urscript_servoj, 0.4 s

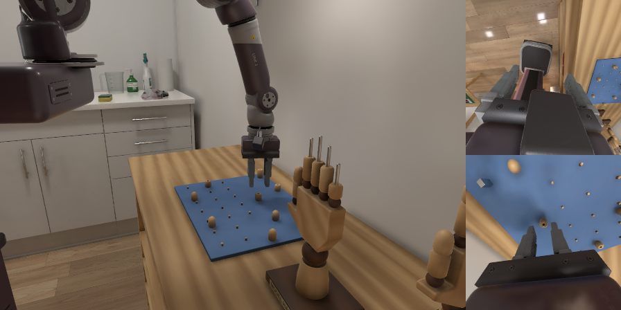R joints 69 61 25 75 0 19 -67, 213 -579 66, 0 1 -100, 3 100 1, 32. L joints -39 18 34 96 0 33 39, 347 -48 276, 0 0 -100, 0 -100 0, 94. Torso joints 841. Base. Camera -555 -450 394, 95 -7 -31, -8 -100 0
servoj([1.1976, 1.0706, 0.4354, 1.3138, 0.0030, 0.3247, -1.1656]) # right
rq_move(169) # right
servoj([-0.6862, 0.3091, 0.5859, 1.6731, 0.0008, 0.5710, 0.6853]) # left
rq_move(0) # left
set_torso([0.841])
set_base([0.000, 0.000, 0.0000])

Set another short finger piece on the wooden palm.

servoj([1.1937, 1.1791, 0.4286, 1.2303, 0.0030, 0.3073, -1.1619]) # right
set_base([0.000, 0.000, -0.0002])
